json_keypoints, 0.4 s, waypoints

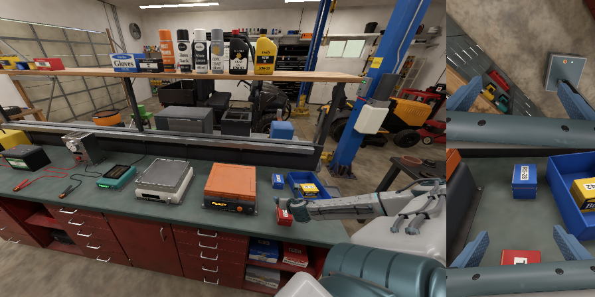R 422 -662 98, 62 -54 -57, -63 -77 4, 94. L 440 619 536, 0 0 -100, 0 -100 0, 110. Camera 126 -52 754, 70 -50 -51, -58 -81 0
{"right": {"points": [347.5, -597.4, 166.4, 458.1, -617.9, 95.7, 386.0, -705.8, 99.9]}, "left": {"points": [440.5, 619.3, 655.6, 440.2, 554.3, 535.6, 440.2, 684.3, 535.6]}}

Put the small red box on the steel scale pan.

{"right": {"points": [337.7, -577.7, 169.1, 447.5, -607.0, 100.3, 366.9, -687.4, 100.2]}, "left": {"points": [440.0, 619.2, 655.9, 439.9, 554.2, 535.9, 439.9, 684.2, 535.8]}}
